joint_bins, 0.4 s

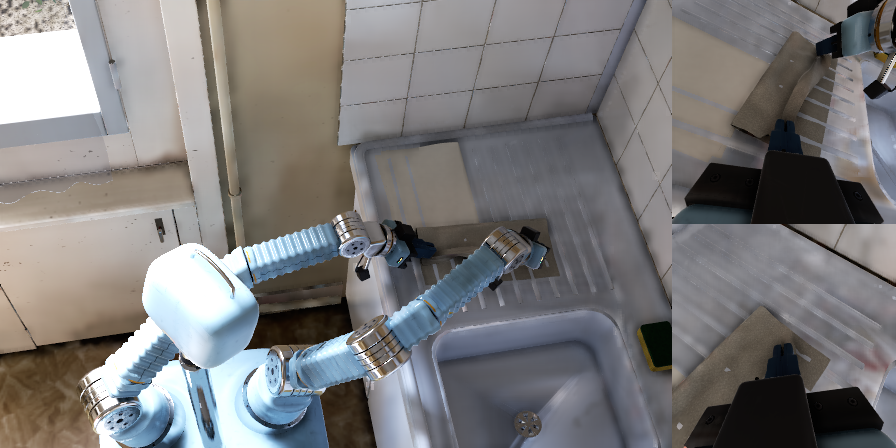R joints -1 -20 -54 84 -28 48 -16, 191 -754 859, 35 -57 -74, -72 -67 18, 2. L joints -70 60 15 47 -9 41 2, 224 -518 858, 3 -81 -59, -97 -16 16, 2. Torso joints 255. Camera -719 -84 2672, 49 -12 -86, -18 -98 3

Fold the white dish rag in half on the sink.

109 118 111 120 150 134 124 15 127 129 130 126 119 131 104 0 128
